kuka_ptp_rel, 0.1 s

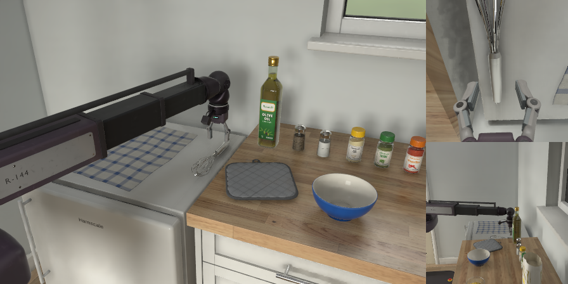R joints 15 178 154 0 -90 -17, 833 -215 66, 0 0 -100, -2 100 0, 48. Torso joints 611. Camera -261 -678 655, 82 36 -45, 40 -92 -1

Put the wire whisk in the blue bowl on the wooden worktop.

SET_torso({t1 -10.1})
